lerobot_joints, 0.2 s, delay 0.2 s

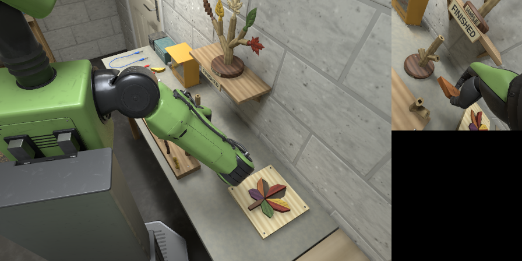R joints -26 42 138 -105 72, 276 -362 213, -17 -8 -98, 58 -81 -3, 10, tips 15 29 124, 15 65 125, 7 45 63, -11 43 56. Torso joints 924. Base. Camera -369 -222 986, 63 -12 -77, -18 -98 0
{"j1.pos": -26.4, "j2.pos": 41.9, "j3.pos": 138.1, "j4.pos": -104.7, "j5.pos": 72.4, "grip.pos": 11, "thumb_x.pos": 15.0, "thumb_y.pos": 29.4, "thumb_z.pos": 124.2, "index_x.pos": 15.5, "index_y.pos": 64.6, "index_z.pos": 125.4, "middle_x.pos": 6.8, "middle_y.pos": 44.7, "middle_z.pos": 63.2, "ring_x.pos": -10.7, "ring_y.pos": 43.2, "ring_z.pos": 56.1, "t1.pos": 923.9, "forward.pos": 0.0, "left.pos": 0.0, "turn_left.pos": 0.0}

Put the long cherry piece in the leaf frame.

{"j1.pos": -28.1, "j2.pos": 43.3, "j3.pos": 137.0, "j4.pos": -101.6, "j5.pos": 71.6, "grip.pos": 0, "thumb_x.pos": 16.2, "thumb_y.pos": 40.2, "thumb_z.pos": 121.3, "index_x.pos": 16.5, "index_y.pos": 53.8, "index_z.pos": 122.4, "middle_x.pos": 6.8, "middle_y.pos": 44.7, "middle_z.pos": 63.1, "ring_x.pos": -10.8, "ring_y.pos": 43.3, "ring_z.pos": 56.1, "t1.pos": 923.9, "forward.pos": 0.0, "left.pos": 0.0, "turn_left.pos": 0.0}
